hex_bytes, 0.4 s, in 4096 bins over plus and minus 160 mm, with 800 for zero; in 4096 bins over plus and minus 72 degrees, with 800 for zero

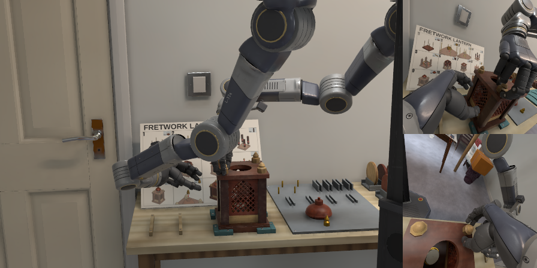R 56 396 1354, 0 100 1, -41 1 -91, 34, tips 15 23 124, 23 71 126, 6 71 125, -10 40 66, -22 39 60. L -26 437 1369, 86 49 13, 3 22 -98, 51, tips 15 -14 125, 24 -80 126, 6 -80 126, -10 -40 66, -21 -39 59. Base. Camera 581, -1 21 98, 100 3 0

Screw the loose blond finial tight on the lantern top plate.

7F580D7F980280055BA638008008008008008008008008008008008008008008007FA8047FA80080080076F800800800800800800800800800800800800800800800800800800
